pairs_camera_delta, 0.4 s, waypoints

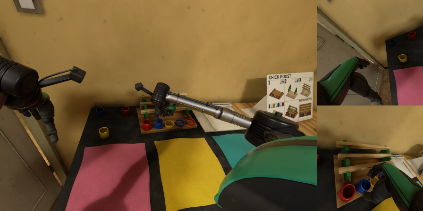R 5 58 674, -21 77 61, 50 -45 74, 48, tips 15 15 125, 24 78 125, 7 78 125, -10 40 66, -21 39 60. L -305 57 395, -8 82 56, 61 49 -62, 96, tips 15 12 123, 21 -106 124, 4 -106 125, -13 -107 122, -28 -104 102. Base. Head -38 28. Camera 1301, 9 -82 -56

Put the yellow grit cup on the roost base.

R: position x=+0 y=-2 z=-2 rotation rx=-0.1 ry=+0.0 rz=+0.0 grip=+1 thumb thumb_x=+0 thumb_y=+0 thumb_z=+0 index index_x=+0 index_y=+0 index_z=+0 middle middle_x=+0 middle_y=+0 middle_z=+0 ring ring_x=+0 ring_y=+0 ring_z=+0 little little_x=+0 little_y=+0 little_z=+0 | L: position x=+0 y=+0 z=+0 | base forward=+0 left=+0 turn_left=+0.0
